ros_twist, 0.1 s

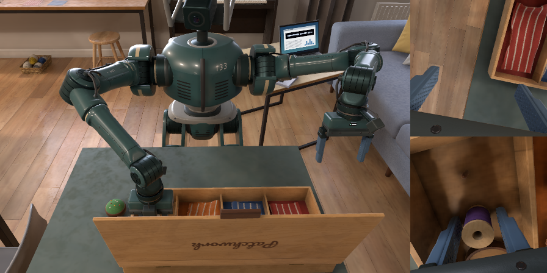R 535 -138 21, 0 0 -100, 0 100 0, 46. L 462 358 202, 17 0 -98, 0 -100 0, 100. Base. Camera 1060 -9 746, -79 1 -62, 2 100 0

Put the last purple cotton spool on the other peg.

right_twist: {linear: {x: 0.001, y: 0.000, z: 0.080}, angular: {x: 0.00, y: 0.00, z: 0.00}}
right_gripper: {position: 0.046}
left_twist: {linear: {x: 0.000, y: 0.000, z: 0.000}, angular: {x: 0.00, y: 0.00, z: 0.00}}
left_gripper: {position: 0.100}
cmd_vel: {linear: {x: 0.000, y: 0.000}, angular: {z: 0.00}}
